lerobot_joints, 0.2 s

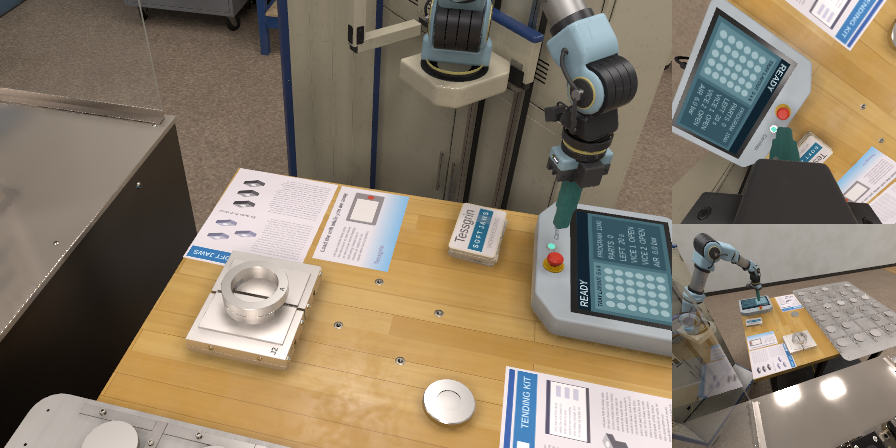R joints 44 30 34 105 -21 51 17, 643 -289 144, 0 0 -100, -31 -95 0, 0. Torso joints 724. Camera 1144 -999 847, -64 37 -67, 51 86 -1
{"j1.pos": 43.7, "j2.pos": 30.2, "j3.pos": 33.6, "j4.pos": 105.0, "j5.pos": -20.7, "j6.pos": 51.0, "j7.pos": 17.3, "grip.pos": 0, "t1.pos": 723.7}

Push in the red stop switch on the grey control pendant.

{"j1.pos": 42.5, "j2.pos": 32.3, "j3.pos": 32.3, "j4.pos": 105.2, "j5.pos": -22.1, "j6.pos": 48.8, "j7.pos": 18.4, "grip.pos": 2, "t1.pos": 723.6}
